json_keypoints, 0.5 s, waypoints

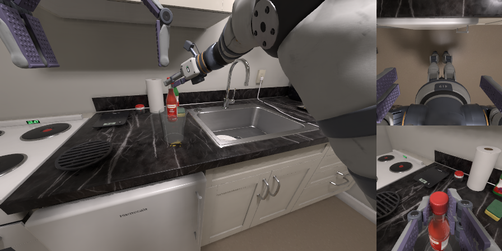R 614 -105 265, 70 59 -41, 65 -76 0, 26. L 281 21 326, 0 0 -100, 0 -100 0, 120. Camera 90 -25 330, 86 -25 -44, -28 -96 0
{"right": {"points": [530.2, -175.5, 314.3, 599.1, -87.6, 264.8, 628.4, -122.4, 264.8]}, "left": {"points": [280.5, 21.4, 446.3, 280.7, -48.8, 326.4, 280.7, 91.2, 326.2]}}

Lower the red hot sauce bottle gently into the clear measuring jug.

{"right": {"points": [529.1, -175.4, 233.9, 605.5, -97.2, 183.3, 618.7, -112.7, 183.3]}, "left": {"points": [280.1, 21.3, 446.3, 280.4, -48.8, 326.4, 280.3, 91.2, 326.3]}}
